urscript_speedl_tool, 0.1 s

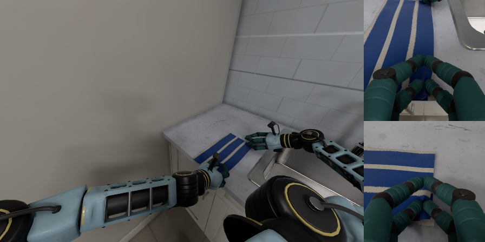R 347 424 465, -59 54 60, 71 0 70, 0, tips 19 -7 132, 19 5 133, -19 6 133, -19 -10 132. L 151 424 291, 65 51 56, 65 0 -76, 0, tips 19 5 133, 19 -7 134, -19 -9 133, -19 8 133. Camera 454, 0 55 84, 100 0 0

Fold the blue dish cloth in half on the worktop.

speedl(in_tool([0.000, 0.000, 0.000, 0.00, 0.00, 0.00]), a=5) # right
rq_move(255) # right
set_thumb([0.000, 0.065, -0.040]) # right
set_index([0.000, -0.124, -0.070]) # right
set_middle([0.000, -0.113, -0.069]) # right
set_ring([0.000, 0.110, -0.065]) # right
speedl(in_tool([0.000, 0.000, 0.000, 0.00, 0.00, 0.00]), a=5) # left
rq_move(255) # left
set_thumb([0.000, -0.020, -0.015]) # left
set_index([0.000, 0.038, -0.017]) # left
set_middle([0.000, 0.039, -0.019]) # left
set_ring([0.000, -0.036, -0.018]) # left
